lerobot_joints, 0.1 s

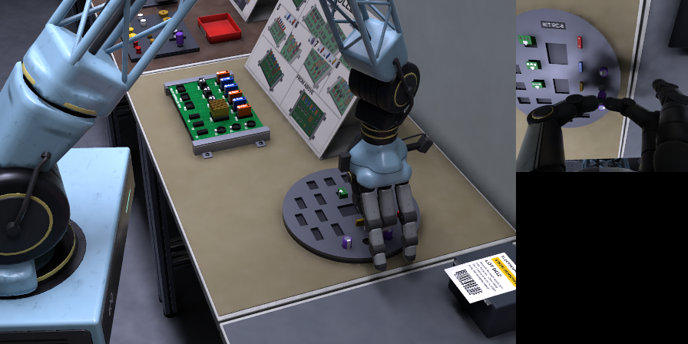R joints -20 37 9 117 -16 28 116, 572 258 68, 1 -3 -100, 27 -96 3, 8, tips 0 -17 158, 30 94 176, 0 14 160, -30 108 170. Torso joints 580. Camera 346 -684 919, 2 79 -62, 100 -3 0
{"j1.pos": -20.0, "j2.pos": 36.5, "j3.pos": 9.3, "j4.pos": 117.3, "j5.pos": -15.9, "j6.pos": 27.8, "j7.pos": 116.3, "grip.pos": 5, "thumb_x.pos": 0.0, "thumb_y.pos": -17.3, "thumb_z.pos": 158.4, "index_x.pos": 30.3, "index_y.pos": 94.0, "index_z.pos": 176.3, "middle_x.pos": 0.0, "middle_y.pos": 14.1, "middle_z.pos": 160.1, "ring_x.pos": -30.3, "ring_y.pos": 108.0, "ring_z.pos": 170.3, "t1.pos": 579.9}

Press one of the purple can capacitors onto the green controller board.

{"j1.pos": -22.5, "j2.pos": 35.6, "j3.pos": 9.7, "j4.pos": 117.4, "j5.pos": -15.5, "j6.pos": 28.7, "j7.pos": 118.5, "grip.pos": 0, "thumb_x.pos": 0.0, "thumb_y.pos": -12.3, "thumb_z.pos": 155.4, "index_x.pos": 30.3, "index_y.pos": 94.1, "index_z.pos": 176.3, "middle_x.pos": 0.0, "middle_y.pos": 6.1, "middle_z.pos": 156.0, "ring_x.pos": -30.3, "ring_y.pos": 108.2, "ring_z.pos": 170.4, "t1.pos": 579.6}
